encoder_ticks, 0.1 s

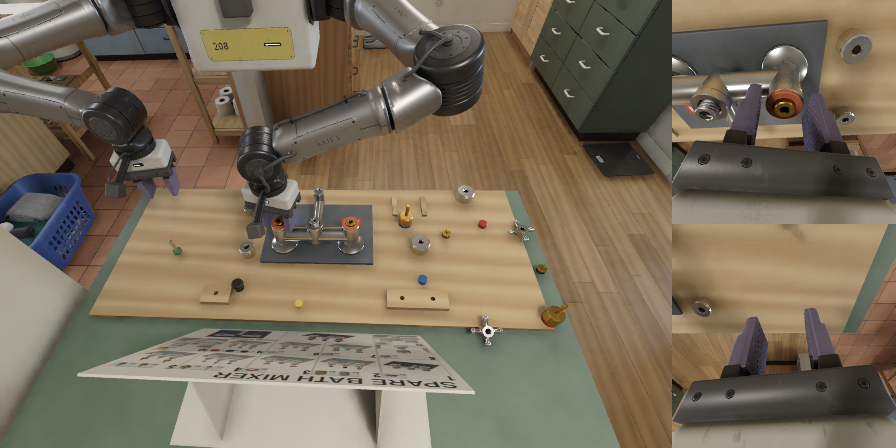R joints 90 44 -102 126 -97 80 -107, 404 -160 999, 0 0 -100, 17 -99 0, 40. L joints 89 30 -107 110 83 -74 66, 456 91 953, 0 0 -100, -26 -96 0, 44. Torso joints 380. Base. Camera 889 252 1485, -62 -6 -78, -4 100 -5
3074,2548,884,3477,945,2959,825,40,3058,2386,828,3300,2990,1209,2802,44,380,0,0,2048

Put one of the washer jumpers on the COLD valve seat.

3074,2548,884,3477,945,2959,825,40,3064,2387,833,3306,2996,1203,2804,44,380,0,0,2048
